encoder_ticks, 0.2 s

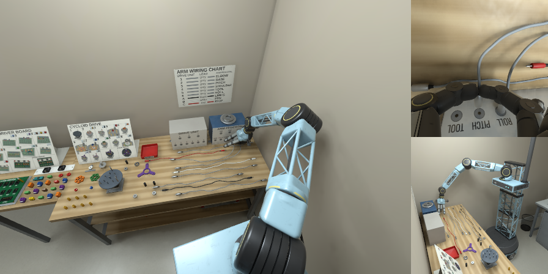R joints 49 80 34 69 -40 33 -89, 823 -372 48, 24 10 -97, 17 98 14, 0, tips 0 -14 158, 30 126 155, 0 8 161, -30 108 170. Torso joints 722. Base. Camera 17 177 1075, 67 -22 -71, -31 -95 0
2601,2954,2439,2835,1595,2419,1033,0,0,-14,158,30,126,155,0,8,161,-30,108,170,722,0,0,2048

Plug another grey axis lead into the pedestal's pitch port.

2601,2955,2441,2833,1597,2421,1032,0,0,-11,156,30,127,156,0,3,157,-30,114,165,722,0,0,2048
